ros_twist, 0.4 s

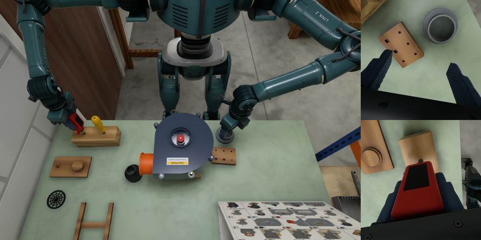R 344 -484 938, 0 -1 -100, -100 -2 0, 42. L 370 131 923, 0 0 -100, -64 77 0, 79. Base. Camera 736 -60 1635, -50 -1 -87, 0 100 -1

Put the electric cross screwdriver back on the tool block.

right_twist: {linear: {x: -0.001, y: 0.003, z: -0.025}, angular: {x: 0.00, y: 0.00, z: 0.00}}
right_gripper: {position: 0.029}
left_twist: {linear: {x: 0.000, y: 0.000, z: 0.000}, angular: {x: 0.00, y: 0.00, z: 0.00}}
left_gripper: {position: 0.079}
cmd_vel: {linear: {x: 0.000, y: 0.000}, angular: {z: 0.000}}
